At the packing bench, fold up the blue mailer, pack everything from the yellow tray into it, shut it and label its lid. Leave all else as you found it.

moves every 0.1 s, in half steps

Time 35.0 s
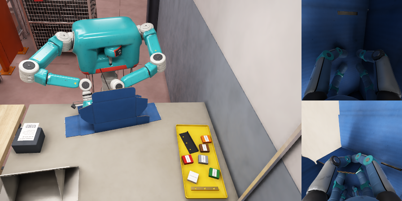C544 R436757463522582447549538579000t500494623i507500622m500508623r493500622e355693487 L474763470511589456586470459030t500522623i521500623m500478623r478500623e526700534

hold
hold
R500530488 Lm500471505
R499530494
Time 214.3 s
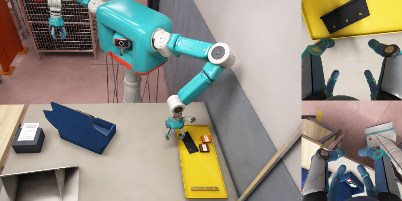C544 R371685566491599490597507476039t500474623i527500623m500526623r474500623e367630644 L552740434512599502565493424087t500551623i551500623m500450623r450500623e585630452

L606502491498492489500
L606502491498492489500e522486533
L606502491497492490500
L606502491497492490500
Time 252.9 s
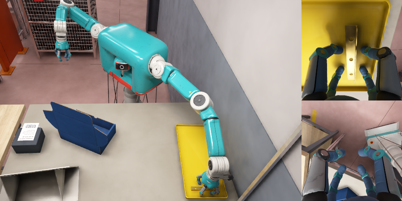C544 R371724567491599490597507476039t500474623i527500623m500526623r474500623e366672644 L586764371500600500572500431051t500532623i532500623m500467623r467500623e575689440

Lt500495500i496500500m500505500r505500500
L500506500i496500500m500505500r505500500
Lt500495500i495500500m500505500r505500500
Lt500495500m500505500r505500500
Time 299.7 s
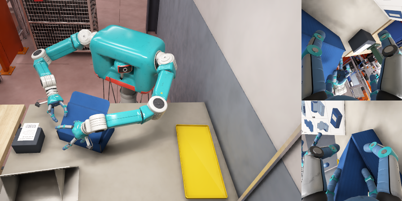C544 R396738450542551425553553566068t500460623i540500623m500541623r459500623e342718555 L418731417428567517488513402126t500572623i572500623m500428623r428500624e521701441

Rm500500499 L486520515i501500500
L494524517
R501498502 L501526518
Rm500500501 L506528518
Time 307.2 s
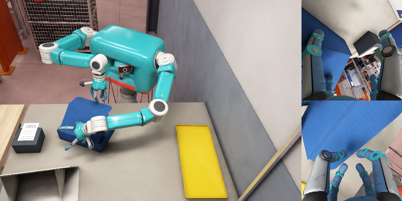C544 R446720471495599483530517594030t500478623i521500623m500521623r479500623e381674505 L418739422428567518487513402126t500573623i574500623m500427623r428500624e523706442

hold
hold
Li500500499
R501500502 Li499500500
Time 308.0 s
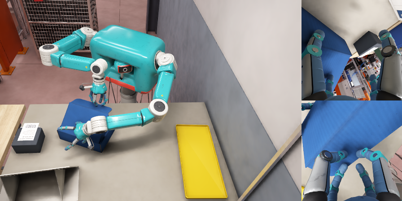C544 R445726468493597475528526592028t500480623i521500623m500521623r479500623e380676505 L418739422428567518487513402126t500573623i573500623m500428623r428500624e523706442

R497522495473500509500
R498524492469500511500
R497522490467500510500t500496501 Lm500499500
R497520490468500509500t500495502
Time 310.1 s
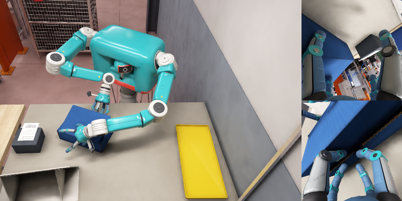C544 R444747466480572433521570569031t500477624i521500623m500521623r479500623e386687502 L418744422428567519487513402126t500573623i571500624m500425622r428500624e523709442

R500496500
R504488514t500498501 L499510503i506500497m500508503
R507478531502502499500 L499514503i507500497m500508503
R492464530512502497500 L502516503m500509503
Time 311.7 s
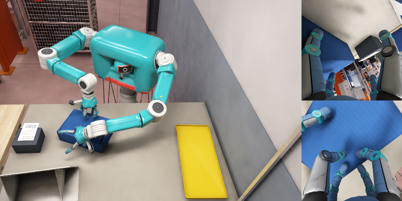C544 R434740457497599487529513595034t500478623i521500623m500526624r478500623e377684506 L418744420428567519487514402122t500572623i574500622m500436626r429500624e521708442

R498530497508500498500m500494498 L530432473i485500501r511500499
R500524500506500499500 L542430473t500490500i487500501m500505498r510500499
R500522500504500500500m500496499 L545434474t500494500i495500500m500501499r503500499
R500516500 L540440474t500499500i499500500m500499500
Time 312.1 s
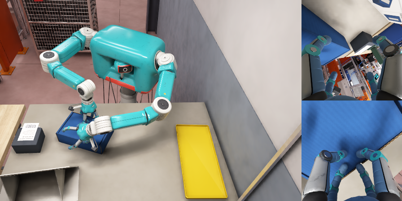C544 R434745456498600493529507595031t500478623i522500623m500522623r479500623e378688505 L426729414428567518488513402102t500558624i559500623m500443624r441500623e527701440

L533450481500502500500t500498501i487500501m500512501r512500501
L518470487t500503500i498500500m500501500r502500500
L506488494t500495500i492500500m500507500r509500500
Lt500499499i504500499m500495499r497500499
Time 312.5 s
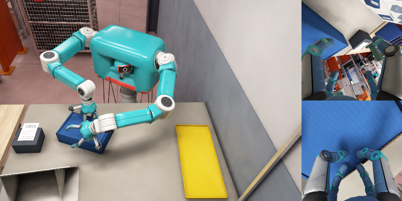C544 R434745456498600493529507595031t500478623i522500623m500522623r479500623e378688505 L430723411428567518487513402097t500558624i553500624m500447624r447500624e529697439

Rr499500501 Lm500496499
Rm500496500
hold
Ri500500501m500495499 L500500500
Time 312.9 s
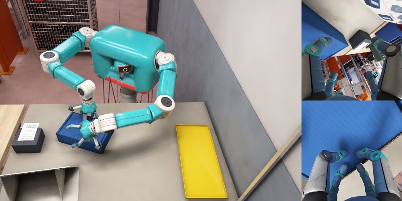C544 R434745456498600493529507595031t500478623i522500623m500522623r479500623e378688505 L430723411428567518487513402100t500557623i556500623m500444623r444500623e529697439

Li501500500
L500500500
Rr498500501
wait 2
R498482501 L504500507505492497500t500492500i492500500m500508500r509500500
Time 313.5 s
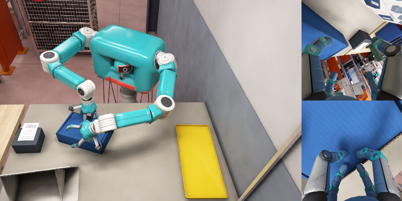C544 R434745456498600493529507595030t500478623i522500623m500522623r478500623e378688505 L430723411428567518488514402100t500557623i556500623m500444623r444500623e529697439

R492460502497502499500t500498500i503500501m500497499r496500502 L510500513513482495500t500487500i488500500m500512500r513500500
R464456505485506495500i502500500m500500499r497500500e453476526 L516500519517476493500i488500500m500512500r513500500
R431472508474508492500m500504501r499500500e415484553 L519498524518474492500t500493500i488500500m500512500r513500500
R411486511468510489500r500500499 L517500525520474491500i488500500m500512500r512500500
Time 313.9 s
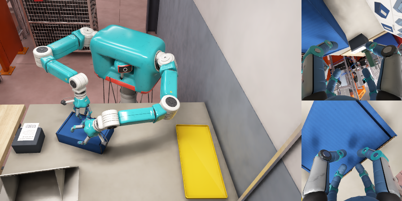C544 R423738456502598480534518592031t500477623i524500624m500521623r476500624e368684511 L434723415429569514507526404073t500544623i542500623m500458623r460500623e535696439

R406492509467510487500m500504501 L517500525522472490500t500497500i488500500m500512500r512500500
R406496509467510487500m500502500 L519506524522470490500t500493500i488500500m500512500r512500500
R407494508465512488500 L519500524520472491500t500488500i488500500m500512500r512500500
R406496509466512490500 L519500524521472492500t500488500i488500500m500512500r510500500
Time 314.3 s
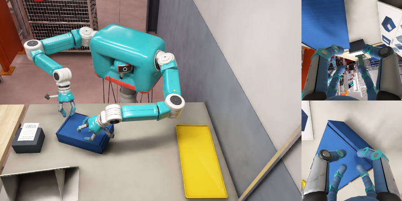C544 R402737457508589455544537582034t500476623i524500624m500523623r476500623e348687530 L438725420431572510529540413050t500535623i528500623m500472623r473500623e541694439

R406494509466510490500 L519500524523472491500t500487500i495500500m500505500r505500500
R407494508465510488500 L519500524522472490500t500489500i495500500m500505500r504500500
R407496508465512488500 L519500524520472491500t500492498i488500496m500512496r512500496
R407496508467512487500 L519500524520472491500t500497500i498500500m500503500r501500500
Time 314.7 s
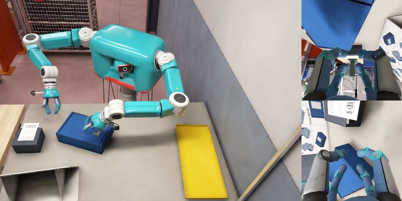C544 R381736458510574433555552566034t500476623i524500624m500524623r476500623e337691552 L441726424435575508549550429027t500522622i519500622m500481622r482500622e546691439

R407496508467510487500 L518500522520472491500t500492497i489500496m500510496r510500496
R405496508465510488500 L518502522522472490500t500500501i504500502m500496502r496500502
R412496508466512490500 L517502525523474491500i504500501
R425496507472510491500 L519500524520472491500
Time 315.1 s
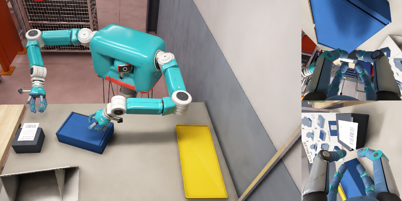C544 R361736460510554416564561547034t500476623i524500624m500524623r476500623e334693571 L445726429439579507566556450028t500521623i520500623m500480623r480500623e549688439

R442496504477506493500 L518500522518474492500r497500501
R467496503488504495500 L514500520517478493500m500499500
L511500514515482494500
R500496500 L507498508
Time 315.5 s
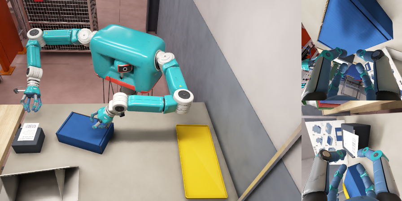C544 R355735460509547412567562541034t500476623i524500624m500524623r476500623e334694576 L448727433442581507575557468030t500522623i522500623m500478623r479500623e551686439

L504498502502498499500
L501498502
R501498502
L501498502500500500500
hold
R502504496495500499500t500505500i495500500m500495500r505500500
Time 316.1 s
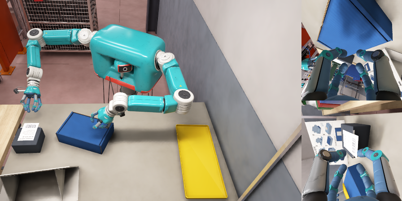C544 R355735460509547412567562540034t500477623i524500624m500523623r476500623e334695576 L448727433442581507576557468030t500522623i522500623m500478623r479500623e551686439

R503518489487500498500
R503532482481500500500t500501499i497500499m500498499r502500499
R505540476476502498500t500507497i488500495m500489496r511500496
R506540478477502497500t500501500i499500500m500499500r502500500
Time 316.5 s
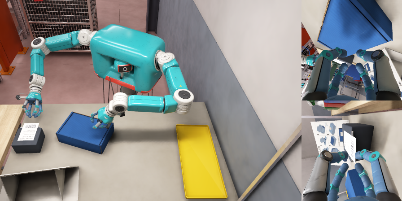C544 R356743455510533406568566531020t500483622i515500621m500516621r483500621e336710575 L448727433442581507576557468030t500522623i522500623m500478623r479500623e551686439

R504534484480502498500r500500501
R503520489486500499500
hold
R500498500
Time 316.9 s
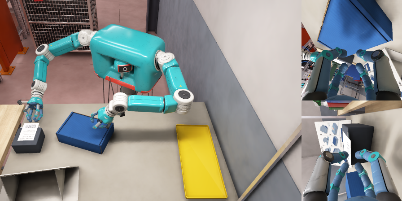C544 R356747453510526404569568525024t500482623i518500623m500518623r482500623e340722575 L448727433442581507576557468030t500522623i522500623m500478623r479500623e551686439

hold
hold
R503498489
R504500475
R505500469
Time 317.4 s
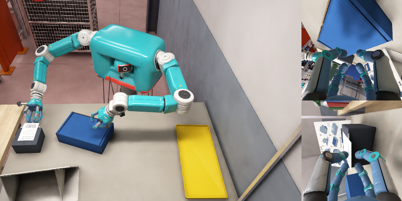C544 R357747449510526404569568525024t500482623i518500623m500518623r482500623e341722572 L448727433442581507576557468030t500522623i522500623m500478623r479500623e551686439

R504498472
R501498486
R502498496
R500496500
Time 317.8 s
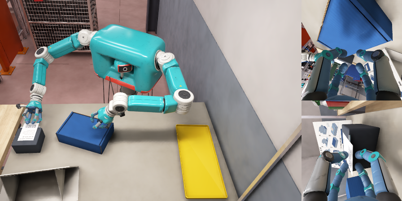C544 R357747446510526404569568525024t500482623i518500623m500518623r482500623e341722568 L448727433442581507576557468030t500522623i522500623m500478623r479500623e551686439

Rt500504500i495500500m500496500r504500500
Rt500505500r505500500
Ri494500500m500495500
Rt500505500i494500500m500495500r505500500
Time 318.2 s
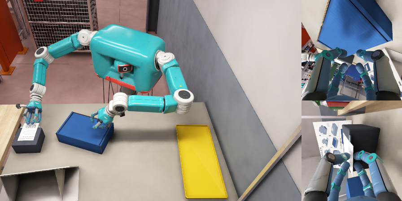C544 R357747446510526404569568525015t500486623i514500624m500514623r486500623e341722568 L448727433442581507576557468030t500522623i522500623m500478623r479500623e551686439

Rt500505500i494500500m500495500r505500500
Rt500505500i494500499m500495500r505500500
Rt500505500i494500499m500495500r505500500
Rt500505500i494500500m500495500r505500500
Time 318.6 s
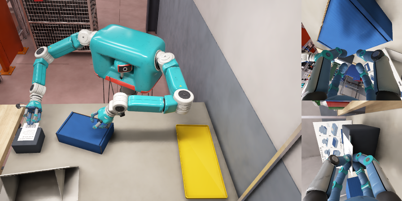C544 R357747446510526404569568525005t500491624i509500624m500509624r490500624e341722568 L448727433442581507576557468030t500522623i522500623m500478623r479500623e551686439

Rt500499500m500495500r506500500
Rt500499499i498500499m500494499r501500499
Rt500507496i490500494m500492495r509500495
Rt500513493i483500489m500485490r515500490
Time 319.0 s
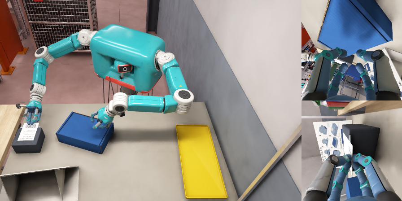C544 R357747446510526404569568525002t500492623i507500624m500507624r492500624e341722568 L448727433442581507576557468030t500522623i522500623m500478623r479500623e551686439

Rt500514493i481500488m500482488r518500489
Rt500510495i484500491m500486491r515500491
Rr515500491
hold
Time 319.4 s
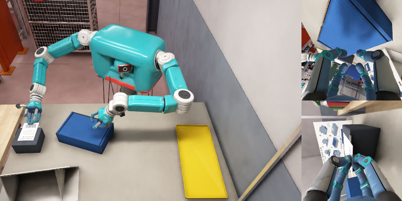C544 R357747446510525404569568525000t500493623i506500624m500507623r492500623e341722568 L448727433442581507576557468030t500522623i522500623m500478623r479500623e551686439

Ri485500490
R501496502
R503490501
R502482499
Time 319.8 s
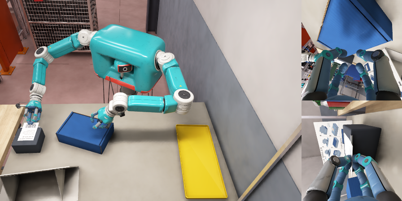C544 R357746446510526404569568525000t500493623i506500623m500507623r493500623e341722568 L448727433442581507576557468030t500522623i522500623m500478623r479500623e551686439

R501476497
R502472496
R502468496
R502466496t500510494i484500490m500486491r515500491
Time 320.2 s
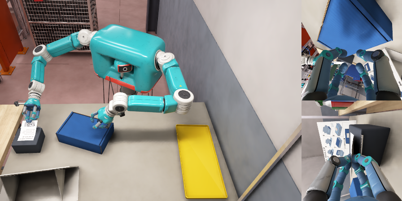C544 R357741444510526404569568525000t500493623i506500623m500506623r493500623e340718567 L448727433442581507576557468030t500522623i522500623m500478623r479500623e551686439

R501460502
R501450506500502500500t500509495i485500491m500487492r514500492
R506440510
R519438512500502500500
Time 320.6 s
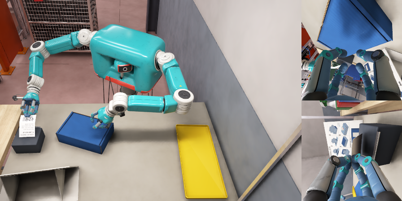C544 R358730446509526404569568524000t500493623i506500623m500507623r493500623e337712568 L448727433442581507576557468030t500522623i522500623m500478623r479500623e551686439

R549460513500506500500
R579482511500510500500
R593496512500514500500
R595498511498514501500e538580461
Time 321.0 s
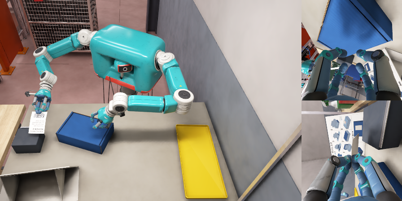C544 R375726448501526403571568519000t500493623i506500623m500507623r493500623e341720565 L448727433442581507576557468030t500522623i522500623m500478623r479500623e551686439

R595500511498514501500e544576453
R595500511500514500500e550564447
R595498511500514500500
R596500513500514500500
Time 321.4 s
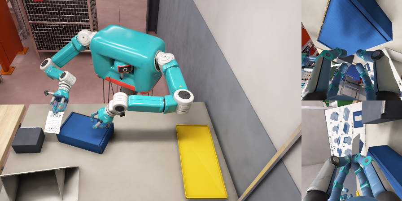C544 R396727450491526404572568511000t500493623i506500623m500507623r493500623e351734554 L448727433442581507576557468030t500522623i522500623m500478623r479500623e551687439

R596502513500514500500
R595502511500514500500
R597500510500514500500
R595500511501512502500
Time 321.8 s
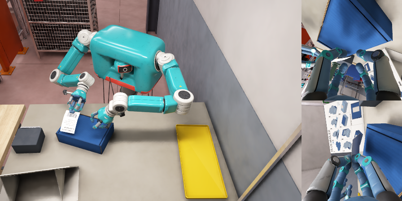C544 R416728453481526405573568504000t500493623i506500623m500507623r493500623e368744540 L448727433442581507576557468030t500522623i522500623m500478623r479500623e551687439

R583500511501512502500
R566500510500510500500
R538498505
hold
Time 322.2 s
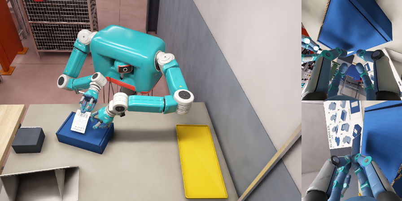C544 R428728454475526407573568500000t500493623i506500623m500507623r493500623e382747532 L448727433442581507576557468030t500522623i522500623m500478623r479500623e551687439

hold
hold
R501516497500502500500 L473500502
R501534497500504500500 L447504501500502500500
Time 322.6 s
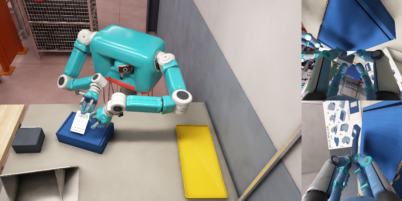C544 R428731454474526407573568499000t500493623i506500623m500507623r493500623e382747532 L444728433442581507576557468030t500522623i522500623m500478623r479500623e549687439

R500536500 L438506502500504500500
R502528503503502498500 L447504501
R502522508506500499500 L470502501
R503520510508500498500 L485500502
